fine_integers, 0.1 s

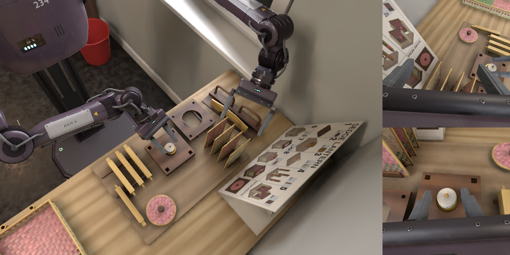R 485 156 71, 77 14 -62, 18 -98 0, 50. L 627 323 250, 31 -72 -62, -92 -39 -2, 110. Base. Camera 786 -74 943, -31 34 -89, 64 76 7
48511,15623,7077,-27548,-2472,-13252,5008,62702,32273,25023,20498,-13736,10079,11000,0,0,0

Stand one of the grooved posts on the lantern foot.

47806,14880,9446,-27644,-2288,-13207,5008,61240,30788,25846,19110,-14684,10463,7000,-4,1,0
